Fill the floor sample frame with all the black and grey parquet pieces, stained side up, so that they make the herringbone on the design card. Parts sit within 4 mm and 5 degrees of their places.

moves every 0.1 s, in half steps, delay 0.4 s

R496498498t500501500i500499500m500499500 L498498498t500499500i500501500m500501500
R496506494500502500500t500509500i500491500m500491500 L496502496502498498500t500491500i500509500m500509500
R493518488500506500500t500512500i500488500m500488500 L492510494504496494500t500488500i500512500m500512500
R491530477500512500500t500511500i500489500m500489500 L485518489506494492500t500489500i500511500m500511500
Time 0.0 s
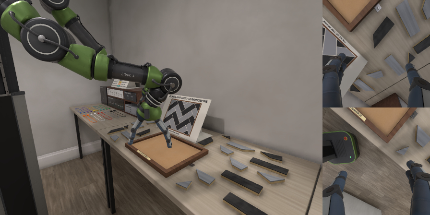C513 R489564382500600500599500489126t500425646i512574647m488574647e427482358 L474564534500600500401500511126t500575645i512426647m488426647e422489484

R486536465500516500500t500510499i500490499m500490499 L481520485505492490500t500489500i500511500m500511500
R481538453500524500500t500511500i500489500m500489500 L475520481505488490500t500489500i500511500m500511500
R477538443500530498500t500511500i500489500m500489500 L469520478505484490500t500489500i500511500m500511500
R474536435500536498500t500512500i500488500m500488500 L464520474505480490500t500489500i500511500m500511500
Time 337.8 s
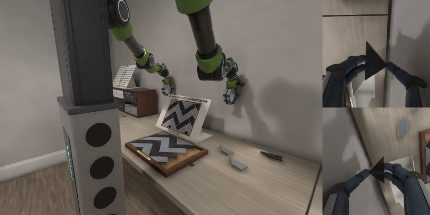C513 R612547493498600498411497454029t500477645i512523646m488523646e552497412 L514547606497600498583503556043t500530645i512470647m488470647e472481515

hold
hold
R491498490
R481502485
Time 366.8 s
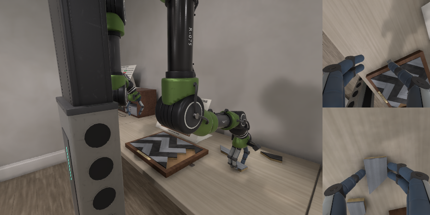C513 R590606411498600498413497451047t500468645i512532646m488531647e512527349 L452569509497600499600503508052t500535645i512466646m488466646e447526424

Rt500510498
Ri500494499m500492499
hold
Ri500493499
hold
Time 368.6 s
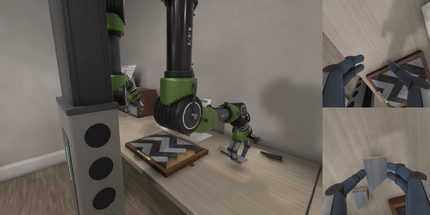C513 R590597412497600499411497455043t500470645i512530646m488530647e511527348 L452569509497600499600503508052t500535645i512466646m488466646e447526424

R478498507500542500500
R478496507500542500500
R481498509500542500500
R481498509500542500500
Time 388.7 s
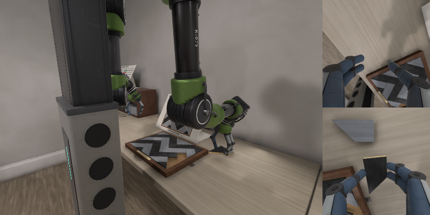C513 R575595428502600498555497417043t500470645i512530647m488530647e520527356 L452569509497600499600503508052t500535645i512466646m488466646e447526424

R420498497500458502500
R420498497502458502500
R420498497502458502500
R418500495500458502500
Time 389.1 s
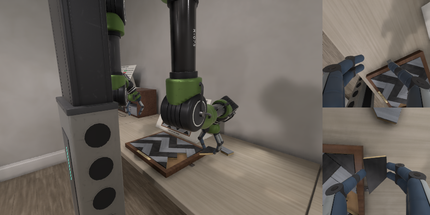C513 R559595427503600498576497436043t500470645i512530647m488530647e515528352 L452569509497600499600503508052t500535645i512466646m488466646e447526424

R420502497500460502500
R424504497500462502500
R436506496500468502500
R448508497500474502500
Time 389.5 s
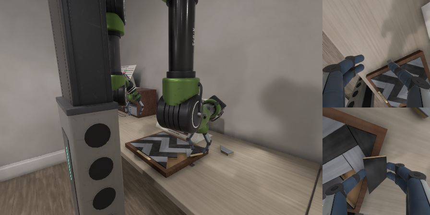C513 R547595427503600499589497455043t500470645i512530647m488530647e513527348 L452569509497600499600503508052t500535645i512466646m488466646e447526424

R462508496500480502500
R474508498500486502500
R486506497
R492504498
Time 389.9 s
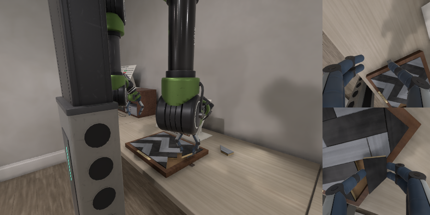C513 R533595427503600500598497478043t500470645i512530647m488530647e512527345 L452569509497600499600503508052t500535645i512466646m488466646e447526424

hold
hold
R500500498
hold
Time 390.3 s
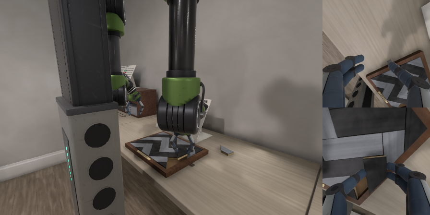C513 R526597427502600500599498490043t500470645i512530647m488530647e512527345 L452569509497600499600503508052t500535645i512466646m488466646e447526424

hold
R502502496500498502500
R504504494
R504510494
R502512496
R500512498
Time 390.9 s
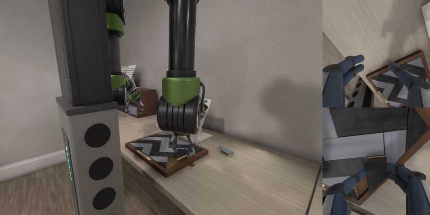C513 R526598427502600500599498490043t500470645i512530647m488530647e512527345 L452569509497600499600503508052t500535645i512466646m488466646e447526424

R500508498
hold
hold
hold
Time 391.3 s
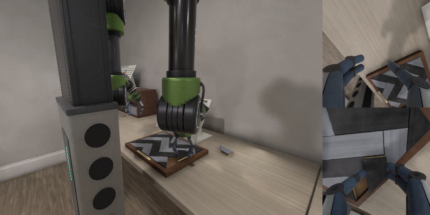C513 R526599426501600500600499491043t500470645i512530647m488530647e512527345 L452569509497600499600503508052t500535645i512466646m488466646e447526424

R498500498
hold
hold
R498502500t500504499i500496499m500496499
Rt500501500i500499500m500499500
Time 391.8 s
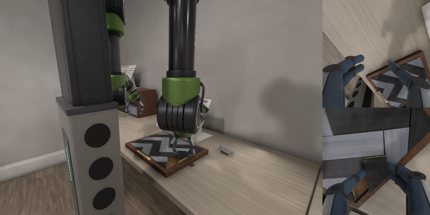C513 R526600426501600500600499491043t500469645i512529647m488530647e513527346 L452569509497600499600503508052t500535645i512466646m488466646e447526424

Rt500498500i500501500m500501500
Rt500497500i500503500m500503500
Rt500496500i500504500m500504500
hold
Ri500503500
Ri500503500
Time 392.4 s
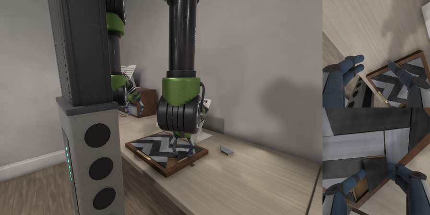C513 R526600426501600500600499491045t500469645i512530647m488531647e513527346 L452569509497600499600503508052t500535645i512466646m488466646e447526424

Rt500498500
Rt500498500
hold
Rt500498501
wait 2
R500498498500500498500t500494500i500504500m500504500
R498496498500500496500t500493500i500503500
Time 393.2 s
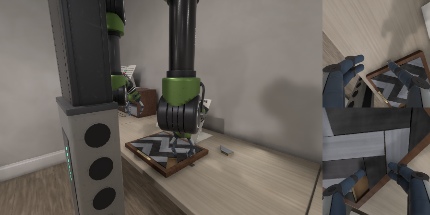C513 R526600426501600500600499491052t500465645i512535647m488534647e513527346 L452569509497600499600503508052t500535645i512466646m488466646e447526424

R498490498t500493500
R498486500500500496500t500499500
R504482506500498498500t500502500
R513482515500494498500
R530484530500490500500
R545490543500486500500
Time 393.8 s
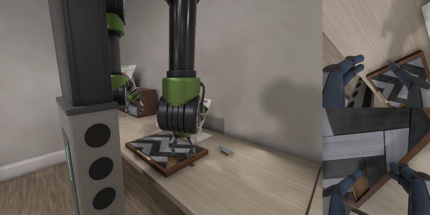C513 R526600426502600500600498491061t500459646i512537647m488537647e513527345 L452569509497600499600503508052t500535645i512466646m488466646e447527424

R563494554500480500500
R580496561500476500500
R592496563500472500500
R600496558500472498500
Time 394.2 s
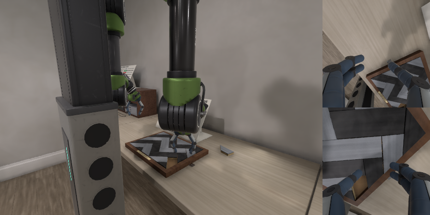C513 R528597429503600500600497494060t500460646i512537647m488538647e514527348 L452569509497600499600503508052t500535645i512466646m488466646e447526424

R605498546502470498500
R608498534506470496500
R609498522508470494500
R613496515508472492500
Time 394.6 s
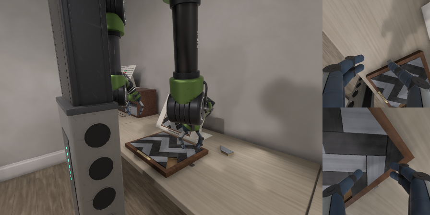C513 R541596439503600500600497508060t500461646i512537647m488538647e521527363 L452569509497600499600503508052t500535645i512466646m488466646e447526424

R613500505504472492500
R612504499502474494500
R600510492496476498500
R585512489494480502500
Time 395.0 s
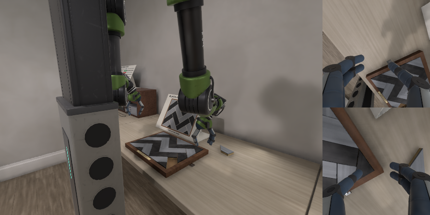C513 R558596446504600503597496524060t500461646i512537647m488538647e531523377 L452569509497600499600503508052t500535645i512466646m488466646e447526424

R561514488492486504500
R541514490492490504500
R522512493
R508508496
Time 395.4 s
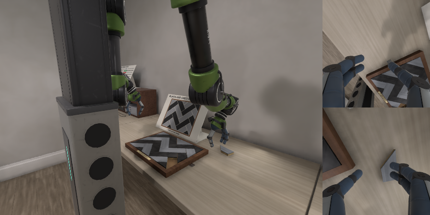C513 R580597447506600506591492541060t500461646i512537647m488538647e541517386 L452569509497600499600503508052t500535645i512466646m488466646e447526424

hold
hold
hold
R500506496
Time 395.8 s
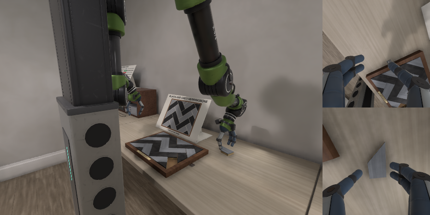C513 R589600446503600502588497548060t500461646i512537647m488538647e551510393 L452569509497600499600503508052t500535645i512466646m488466646e447526424

R502512496
R502520496
R502524496
R502524496
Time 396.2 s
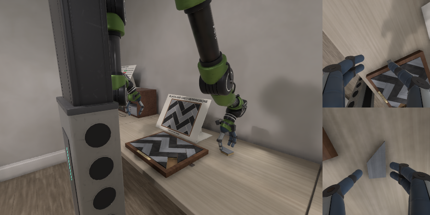C513 R589600446503600502588497548060t500461646i512537647m488538647e551509393 L452569509497600499600503508052t500535645i512466646m488466646e447526423

R500518496
hold
hold
hold
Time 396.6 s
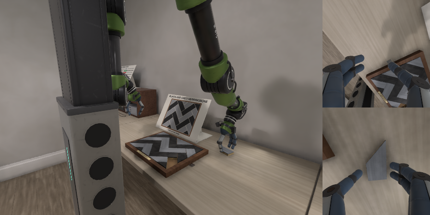C513 R590603445503600502588497548060t500461646i512537647m488538647e553508395 L452569509497600499600503508052t500535645i512466646m488466646e447526424

Rt500504500i500496500m500496500
Rt500505500i500495500m500495500
Rt500505500i500495500m500495500
Rt500505500i500495500m500495500
Rt500505500i500495500m500495500
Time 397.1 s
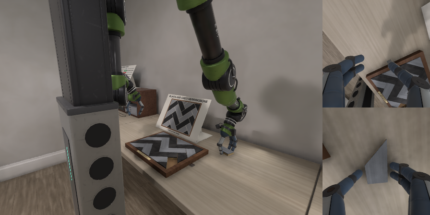C513 R590606445503600502588497548060t500461646i512537647m488538647e554506397 L452569509497600499600503508052t500535645i512466646m488466646e447526424

Rt500505500i500495500m500495500
Rt500505500i500495500m500495500
Rt500502500i500499500m500499500
Rt500505498i500496499m500496499
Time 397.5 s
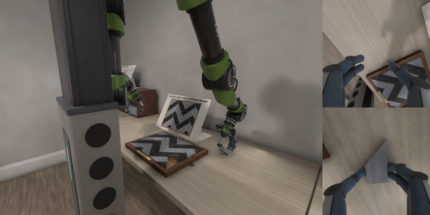C513 R590606445503600502588497548048t500467646i512532647m488532647e554506397 L452569509497600499600503508052t500535645i512466646m488466646e447526424

Rt500509497i500494498m500494498
Rt500510497i500493498m500493498
Rm500493498
Ri500492499
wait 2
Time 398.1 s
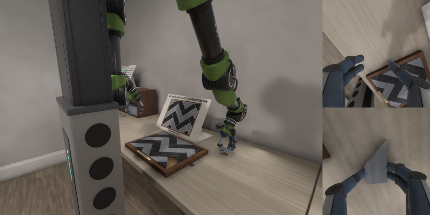C513 R590606445503600502588497548044t500469645i512530647m488530647e554506397 L452569509497600499600503508052t500535645i512466646m488466646e447526424

R500492498
R500486498
R500474498
R498462500502500500500
R492456500506498498500
R484454505510492491500
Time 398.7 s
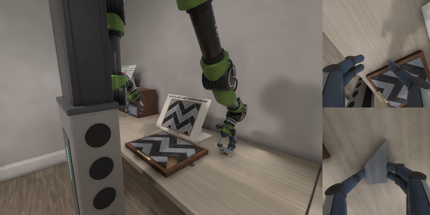C513 R590606445503600502588497548043t500470645i512530647m488530646e554506396 L452569509497600499600503508052t500535645i512466646m488466646e447526424

R475464510515486487500
R465472516517480485500
R451486523513472489500
R444494527508466492500
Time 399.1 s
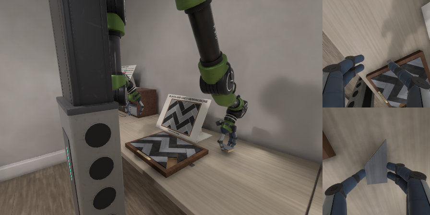C513 R590601445503600503587496548043t500470645i512530647m488530646e551510392 L452569509497600499600503508052t500535645i512466646m488466646e447526424

R440500530506462494500
R440500530504460494500
R438498528504458494500
R435498526504458494500
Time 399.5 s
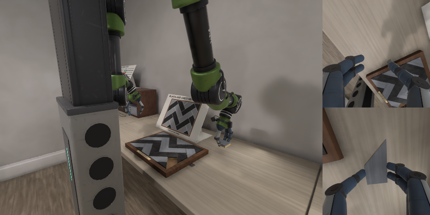C513 R584595448510599513581484557043t500470645i512530647m488530646e541517385 L452569509497600499600503508052t500535645i512466646m488466646e447526424

R437498524504458494500
R439498520502458494500
R443498515502458494500
R445498513502458494500
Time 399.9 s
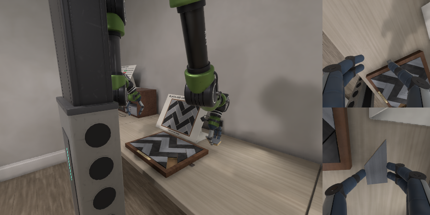C513 R574595454511598517564480574043t500470645i512530647m488530646e535519385 L452569509497600499600503508052t500535645i512466646m488466646e447526424

R444496509502458494500
R446496505500458494500
R446498501500458496500
R448498499498458496500
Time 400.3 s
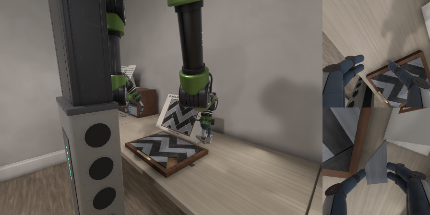C513 R564595458510597521545477586043t500470645i512530647m488530646e530520385 L452569509497600499600503508052t500535645i512466646m488466646e447526424

R450498495496458496500
R451498491496460494500
R453498487496460494500
R453500485498458494500
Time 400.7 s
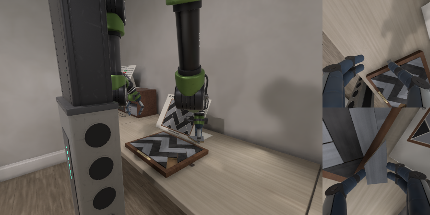C513 R553595460507597524517475596043t500470645i512530647m488530646e525521383 L452569509497600499600503508052t500535645i512466646m488466646e447526424

R455500481496458496500
R457500479496458496500
R459498476492458496500
R460498474490458497500
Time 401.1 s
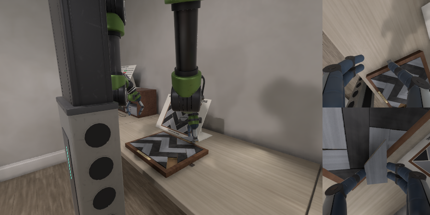C513 R545595459504597523494478597043t500470645i512530647m488530646e521523380 L452569509497600499600503508052t500535645i512466646m488466646e447526424

R460496472490458497500
R462498468492458496500
R464498464492458496500
R466500460490458499500
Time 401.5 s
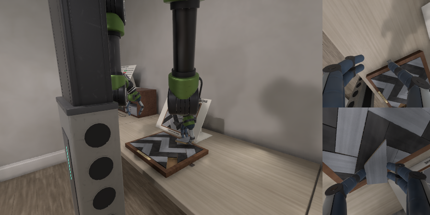C513 R536595456501598520466481592043t500470645i512530647m488530646e518524376 L452569509497600499600503508052t500535645i512466646m488466646e447526424

R465500456490458499500
R467498454490458499500
R467498450488458497500
R469500448488458497500
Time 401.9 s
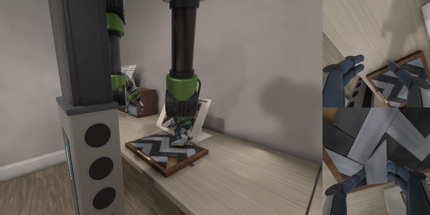C513 R529595451498599514442488581043t500470645i512530647m488530646e516525372 L452569509497600499600503508052t500535645i512466646m488466646e447526424

R469500444490458499500
R470500442494458498500t500508499i500492498
R472498438498458498500
R474498433500458498500
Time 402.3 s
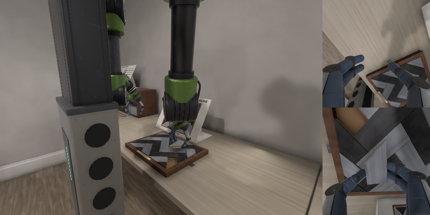C513 R523595443497600507423493564043t500470645i512530647m488530646e514527365 L452569509497600499600503508052t500535645i512466646m488466646e447526424

R478500431500460500500
R480504431500462500500
R482508439500466500500
R485510447500472500500
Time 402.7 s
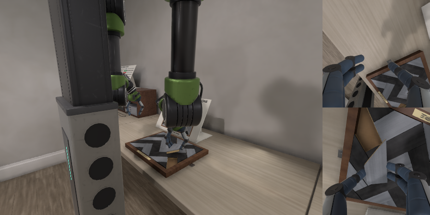C513 R518595433497600501409497542043t500469645i512529647m488530646e514527355 L452569509497600499600503508052t500535645i512466646m488466646e447526424

R490512461500480500500
R492512472500486500500
R497510484
R498506492
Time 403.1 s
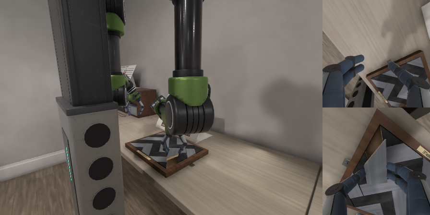C513 R514595421498600501402498519043t500469645i512529646m488529646e517527341 L452569509497600499600503508052t500535645i512466646m488466646e447526424

R500504496
R500502498
hold
hold
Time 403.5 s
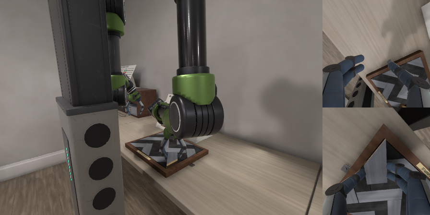C513 R513597416498600500400498509043t500469645i512529646m488529646e519526335 L452569509497600499600503508052t500535645i512466646m488466646e447526424

R498502500
R496504500500498500500
R496508500
R498510500
R498512500
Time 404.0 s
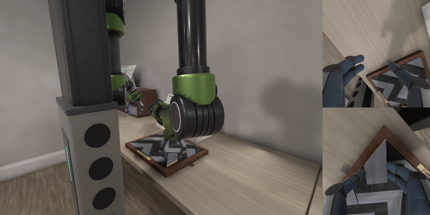C513 R513598415498600500400498509043t500469645i512529646m488529646e519526335 L452569509497600499600503508052t500535645i512466646m488466646e447526424

hold
R500506498
R500502498
hold
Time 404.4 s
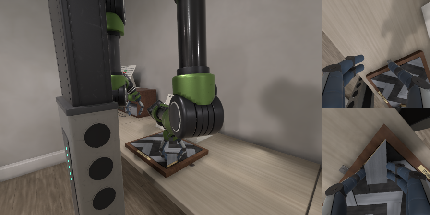C513 R512599416498600500400498508043t500469645i512529646m488529646e519526336 L452569509497600499600503508052t500535645i512466646m488466646e447526424

hold
R502502498500500500500
hold
R504502498
hold
R502502498
hold
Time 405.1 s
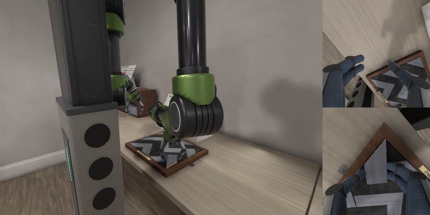C513 R512600416498600500400498508043t500469645i512529646m488529646e519526336 L452569509497600499600503508052t500535645i512466646m488466646e447526424

hold
Rt500504499i500496499m500497500
Rt500501500i500499500m500499500
Rt500498500i500501500m500501500
Rt500497500i500503500m500503500
Rt500496500
Ri500502500
hold
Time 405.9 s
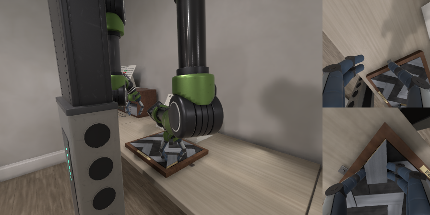C513 R513600416498600500400498508044t500469645i512530646m488530647e519526336 L452569509497600499600503508052t500535645i512466646m488466646e447526424

Rt500497501
hold
Rt500497501
hold
